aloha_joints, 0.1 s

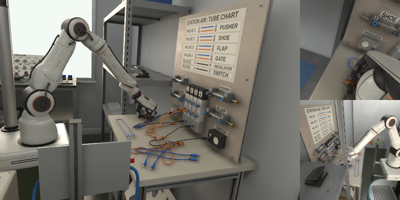R joints -15 22 113 -66 13 93, 683 167 857, 9 22 -97, 95 -30 2, 0, tips 24 50 153, 26 80 156, 9 62 94, -14 58 84, -31 57 76. Torso joints 468. Base. Camera 73 -988 1311, 46 85 -24, 88 -46 8
[-0.270, 0.390, 1.981, -1.154, 0.226, 1.626, 0.00, 0.024, 0.050, 0.153, 0.026, 0.080, 0.156, 0.009, 0.062, 0.094, -0.014, 0.058, 0.084, -0.031, 0.057, 0.076, 0.468, 0.000, 0.000, 0.000]

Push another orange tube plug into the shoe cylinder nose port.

[-0.269, 0.387, 1.982, -1.142, 0.227, 1.613, 0.05, 0.024, 0.044, 0.154, 0.025, 0.087, 0.156, 0.009, 0.062, 0.096, -0.014, 0.058, 0.085, -0.031, 0.058, 0.077, 0.468, 0.000, 0.000, 0.000]
